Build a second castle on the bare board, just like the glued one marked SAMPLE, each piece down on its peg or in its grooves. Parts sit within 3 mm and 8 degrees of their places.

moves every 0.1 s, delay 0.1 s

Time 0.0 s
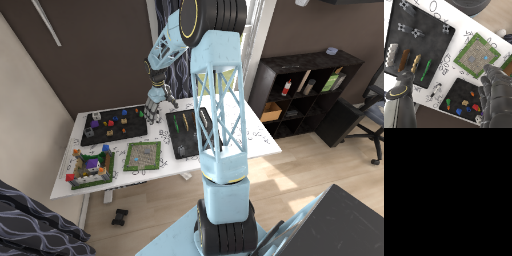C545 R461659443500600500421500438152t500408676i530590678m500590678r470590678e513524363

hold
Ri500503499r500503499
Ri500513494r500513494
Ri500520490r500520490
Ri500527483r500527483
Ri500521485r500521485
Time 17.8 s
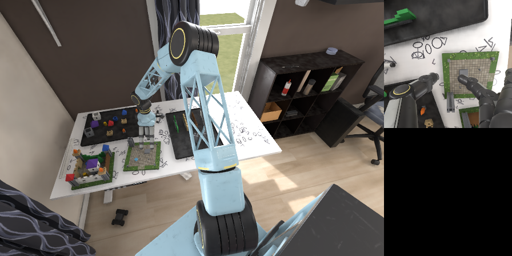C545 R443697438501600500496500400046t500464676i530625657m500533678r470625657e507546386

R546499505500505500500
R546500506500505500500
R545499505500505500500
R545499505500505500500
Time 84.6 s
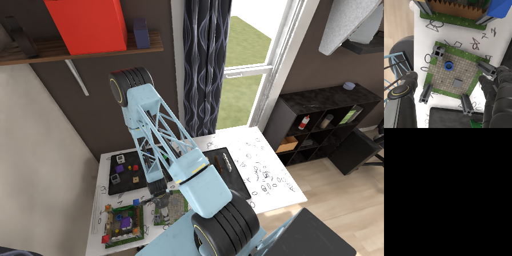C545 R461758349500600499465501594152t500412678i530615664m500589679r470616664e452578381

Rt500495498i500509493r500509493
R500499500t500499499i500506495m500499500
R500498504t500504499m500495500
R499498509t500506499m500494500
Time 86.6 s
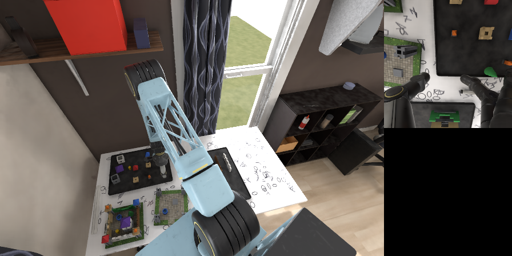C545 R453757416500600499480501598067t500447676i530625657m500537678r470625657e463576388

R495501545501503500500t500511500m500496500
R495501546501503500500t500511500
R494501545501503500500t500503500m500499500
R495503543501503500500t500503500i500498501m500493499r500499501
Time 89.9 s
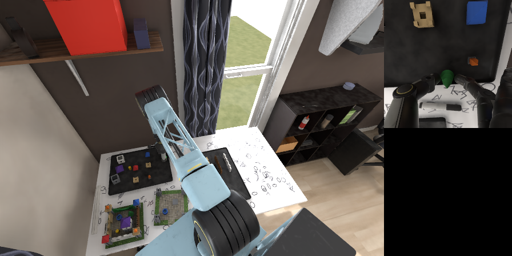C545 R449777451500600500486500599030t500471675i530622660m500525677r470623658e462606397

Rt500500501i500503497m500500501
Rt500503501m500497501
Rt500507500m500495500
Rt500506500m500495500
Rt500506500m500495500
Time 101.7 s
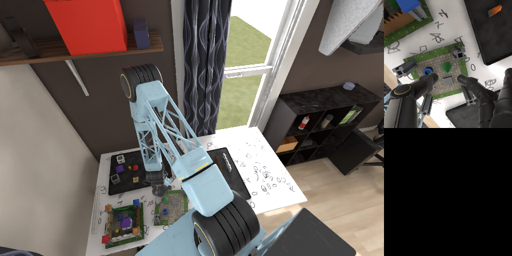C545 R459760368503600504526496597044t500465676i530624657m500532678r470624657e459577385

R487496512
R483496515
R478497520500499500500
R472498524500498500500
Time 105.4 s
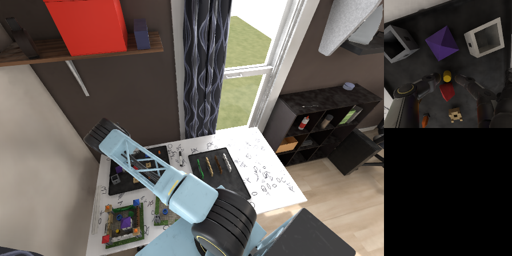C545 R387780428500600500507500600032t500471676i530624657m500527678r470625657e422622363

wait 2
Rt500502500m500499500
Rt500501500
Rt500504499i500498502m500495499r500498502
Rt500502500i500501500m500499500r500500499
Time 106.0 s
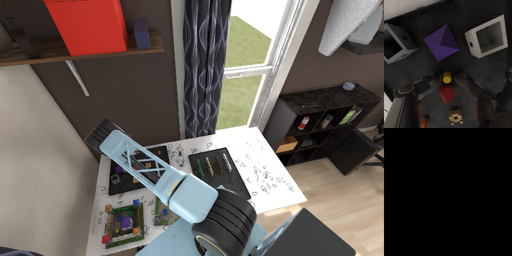C545 R387781428500600500507500600029t500473676i530624657m500525678r470624657e422622363

Rm500499500
Rt500505499i500497503m500494499r500499501
Rt500502500i500499500m500498500r500503497
Rt500505500m500496501
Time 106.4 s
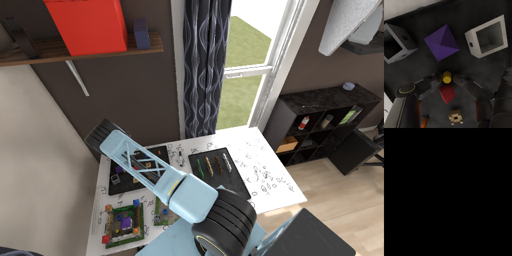C545 R387781428500600500507500600021t500476675i530622659m500521677r470621660e422622363

Ri500503497m500497501
Rt500504500m500496500
Rt500501500m500499500
Rt500502499i500503497m500495498r500503497
Rt500505498i500499501m500490496r500500499
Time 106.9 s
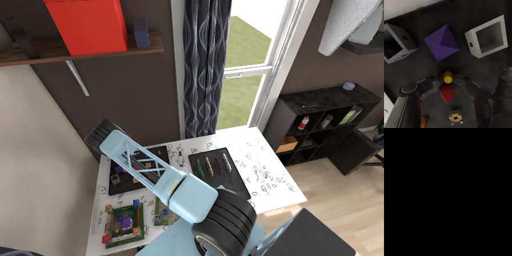C545 R387781428500600500507500600017t500479676i530621660m500519678r470620661e422622363

Rt500508497i500495504m500487495r500496503
Ri500493506r500494505
Rt500508497i500492506m500488496r500495504
Ri500493505r500497502
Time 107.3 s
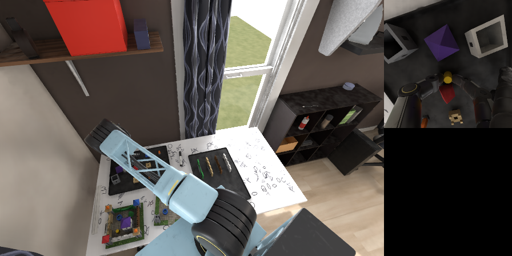C545 R387781428500600500507500600015t500479675i530615665m500518677r470612667e422622363

Rm500487495r500497502
Rt500508497i500499501
R500499500r500497502
R500495500
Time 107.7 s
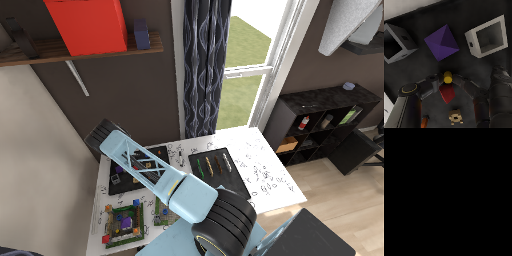C545 R387781428500600500507500600014t500480675i530607671m500518677r470609669e422622363

R500490500
R500483499
R501477499
R503469498500503500500
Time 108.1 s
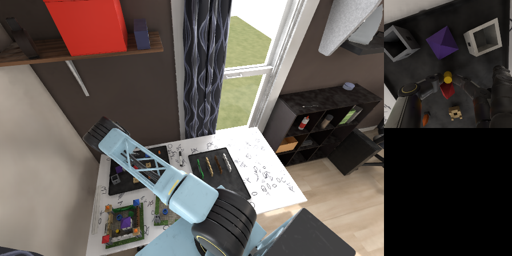C545 R387775427500600500507500600014t500480675i530608670m500518677r470607671e422615362

R508467494500507499500
R518471486500510499500
R529480479500513500500
R535489474499515500500
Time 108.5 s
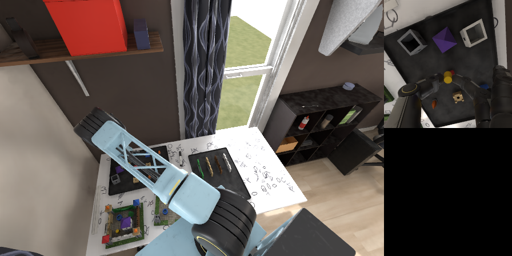C545 R393763423500600500518500598014t500480675i530608670m500518677r470607671e423599359

R537494473499515499500
R536497472499516499500
R536497473500517499500e505480496
R535497475500517500500
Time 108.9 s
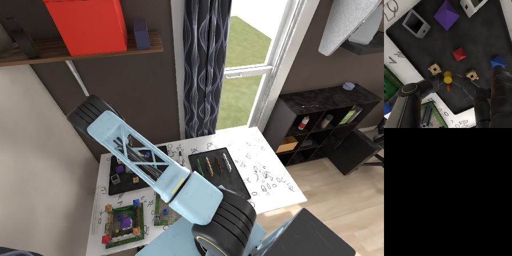C545 R408760412500600500541500591014t500480675i530608670m500518677r470607671e426588358

R533497475499516500500
R533497475499516499500
R533497475499517499500
R534497474500517500500
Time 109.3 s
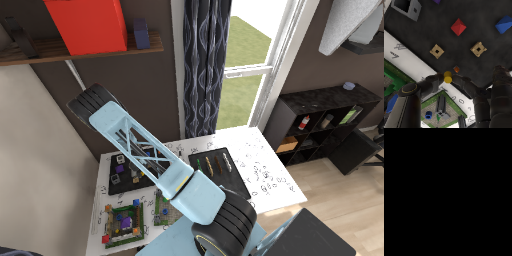C545 R422758400500600500562500578014t500480675i530608670m500518677r470607671e431580361

R535497474500516500500
R537497474499516499500
R536497473499516499500
R532498475499513500500
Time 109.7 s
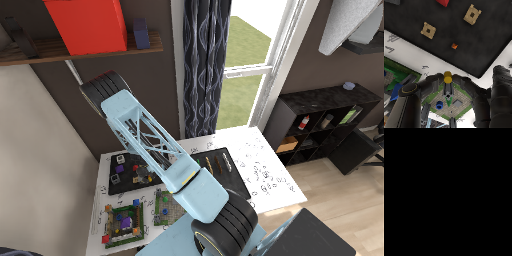C545 R438757389501600500580499560014t500480675i530608670m500518677r470607671e444573371

R528499479499510500500
R526500480499509500500
R527500475499509500500e543503532
R532501471500509500500e543507531
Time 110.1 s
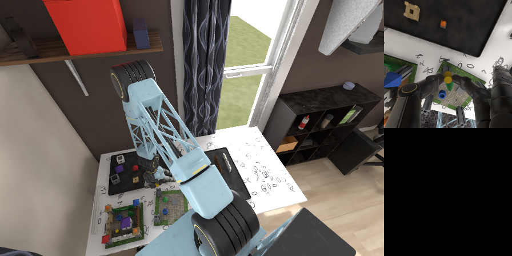C545 R450756380501600500589499546014t500480675i530608670m500518677r470607671e463572386

R533502469500506500500
R532502468499503501500
R532502468
R533503467
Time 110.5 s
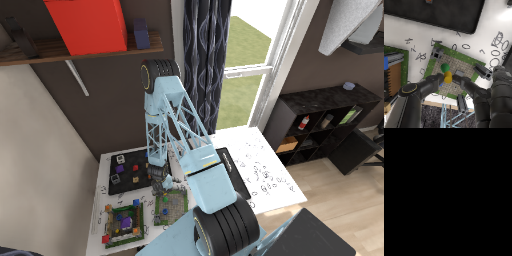C545 R464757366500600500592500539014t500480675i530608670m500518677r470607671e482578398

R532506467
R530511469
R522520476
R514528485
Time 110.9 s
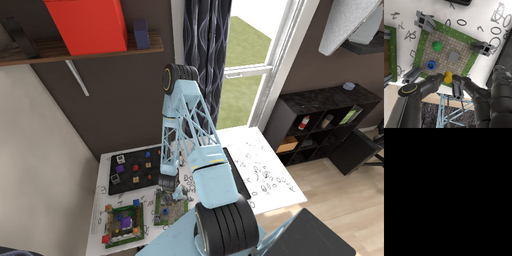C545 R477761353500600499592500540014t500480675i530608670m500517677r470607671e494592407

R507529493
R503525498
R501517499
R500511500
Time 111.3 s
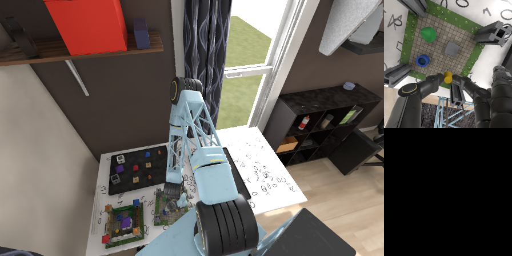C545 R480772350500600499592500540014t500480675i530608670m500517677r470607671e496606411

R500505500
hold
hold
hold
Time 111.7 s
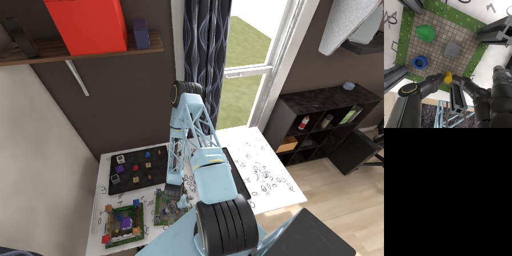C545 R480774350500600499592500539014t500480675i530608670m500517677r470607671e496607411

hold
R499501500501500499500
R499501499502500498500
R499501499
R500502500501500499500
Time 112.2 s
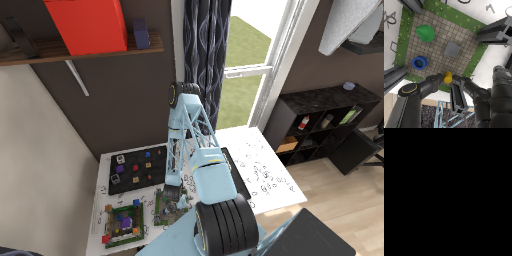C545 R480775350502600501592498539014t500480675i530608670m500517677r470607671e493608410

R501503500
R500503500
R500504500
R500504500
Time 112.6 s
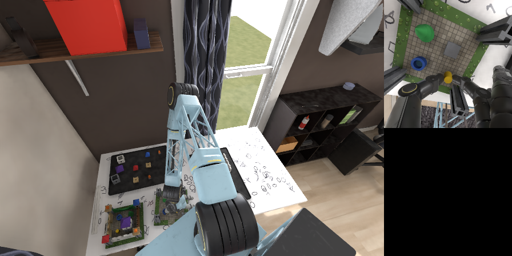C545 R480776350502600502592497539014t500480675i530608670m500517677r470607671e492610410

R500504499
R500500500
hold
hold
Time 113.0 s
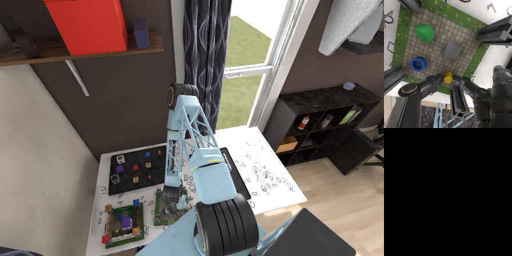C545 R480776350502600502592497539013t500480675i530608670m500517677r470607671e492610410

hold
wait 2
R500498499
hold
R501498499
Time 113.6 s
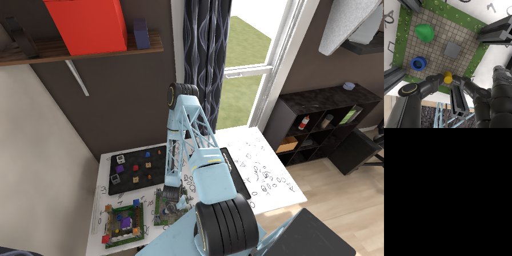C545 R480776350502600502592497539013t500480675i530608670m500517677r470607671e492609410

R501499499
R501499499
hold
hold
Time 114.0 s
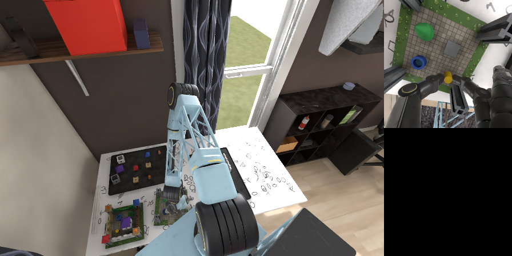C545 R480775350502600502592497539013t500480675i530608670m500517677r470607671e492609410

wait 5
R500501500
R500502500
R500502500
R500502500
R500503500
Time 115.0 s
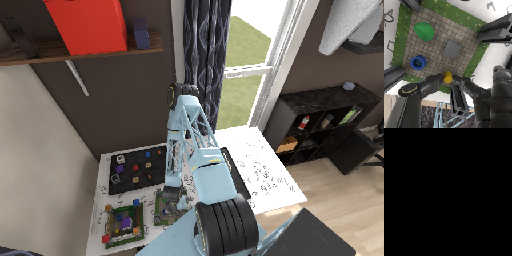C545 R480776350502600501592497539013t500480675i530608670m500517677r470607671e492610410

R500503500
R500503500
R500503500
R500503500
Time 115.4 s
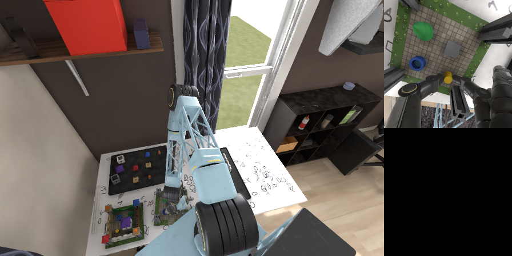C545 R480778350502600502592497539013t500480675i530608670m500517677r470607671e492612411

R500502500
R500502499
hold
R500501500
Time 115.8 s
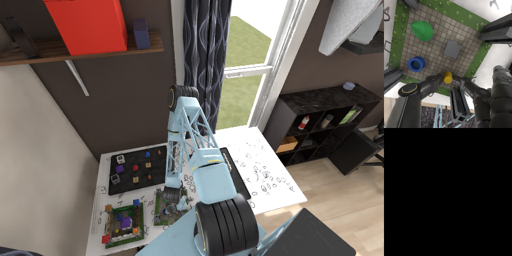C545 R480779350502600502592497539013t500480675i530608670m500517677r470607671e492613411

R500501500
R500502500
hold
hold
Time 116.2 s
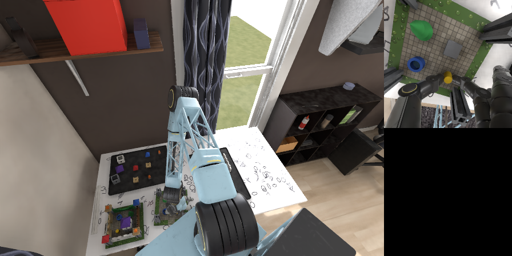C545 R480779350502600501592497539013t500480675i530608670m500517677r470607671e492613411

hold
hold
R500500500
hold
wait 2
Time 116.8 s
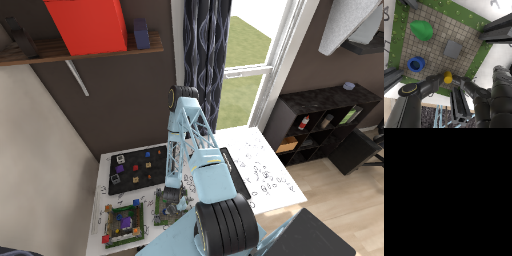C545 R480779350502600502592497539013t500480675i530608670m500517677r470607671e492613411

Rt500505499m500493498
Rt500501500m500499500
Rt500499500m500501500
hold
Rt500499500
Rt500498500m500501500
Rt500495500m500504500
Rt500491500i500507495m500508500r500508494
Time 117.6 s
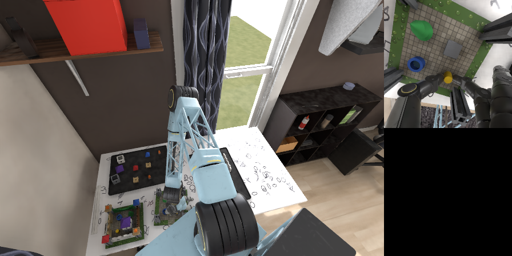C545 R480779350502600502592497539018t500478675i530608670m500520677r470607671e492613411

Rt500489501i500512491r500513491
Rt500490501i500511491m500505501r500514489
Rt500492501i500509492r500510492
Rt500493501i500505496r500506495
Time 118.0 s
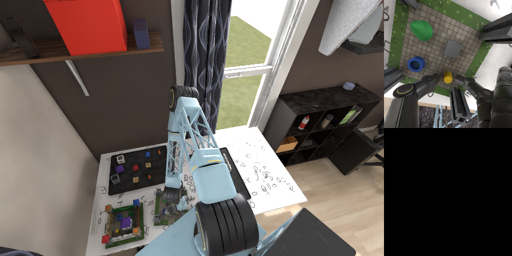C545 R480779350502600501592497539034t500470675i530618663m500527678r470619661e492613411

R500499500i500507494r500503497
R500496500i500505496r500502498
R500490500t500501501i500504496
R500481500t500505500
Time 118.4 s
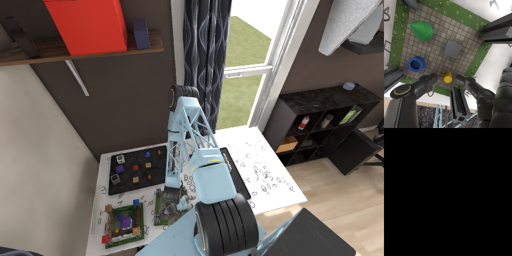C545 R480778350502600501592497539040t500465676i530623659m500528678r470624658e492611410

R500474500
R500470499
R499470499t500502500
R500475500
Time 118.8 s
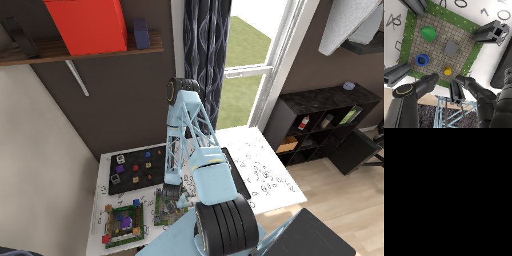C545 R480766349502600502592497539035t500469676i530624657m500528678r470624657e492597408

R500483501
R500492501
R500498500
hold
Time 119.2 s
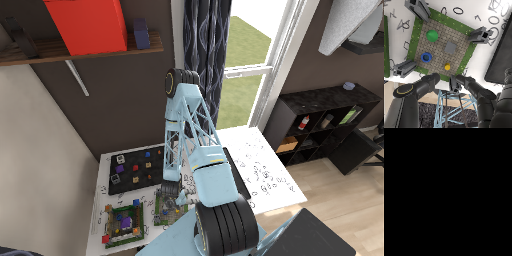C545 R480760350502600502592497539034t500470676i530624657m500528678r470624657e492591407

hold
R497498503
R493496507
R488494511
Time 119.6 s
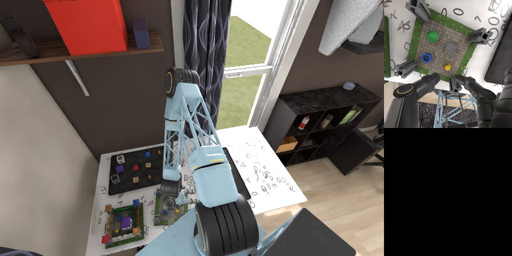C545 R479759351502600502592497539034t500470676i530624657m500528678r470624657e491589406

R483492515
R477492520
R472493523500499500500t500499500m500502500
R466495525t500498500
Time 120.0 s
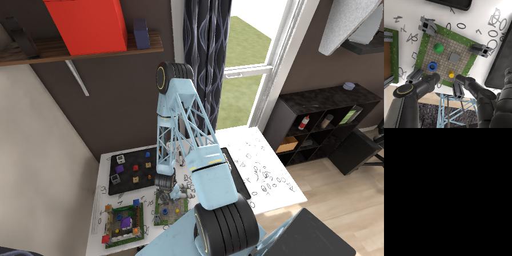C545 R469756359502600502592497540035t500470676i530624657m500528678r470624657e483580399

R463496526500498500500t500499500
R462497526t500496500m500503500
R462498526499499500500t500499500m500501500
R465499524500498500500t500496500m500504500e463490472
